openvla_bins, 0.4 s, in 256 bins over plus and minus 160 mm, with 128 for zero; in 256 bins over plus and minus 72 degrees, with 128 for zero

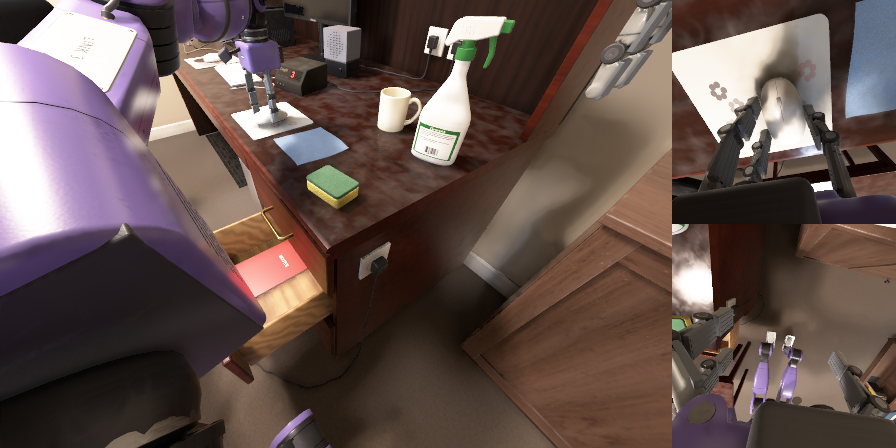R 306 -89 199, 0 68 73, 56 60 -56, 128. L -194 -330 703, 0 69 73, 56 60 -57, 55. Camera 1096, 0 -68 -73

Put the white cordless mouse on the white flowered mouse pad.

128 128 128 128 128 128 255 127 132 134 128 128 128 93
